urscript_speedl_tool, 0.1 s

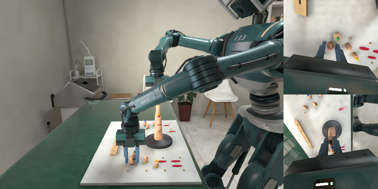R 67 237 840, 0 100 -1, 100 0 -3, 17. L -55 417 632, -1 100 0, 100 1 -1, 31. Base. Camera 452, -1 24 97, 100 4 0

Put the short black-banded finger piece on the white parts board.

speedl(in_tool([0.009, -0.006, -0.050, 0.00, 0.00, 0.00]), a=5) # right
rq_move(232) # right
speedl(in_tool([0.004, 0.004, -0.104, 0.00, 0.00, 0.00]), a=5) # left
rq_move(183) # left
set_base([0.000, 0.000, 0.00])
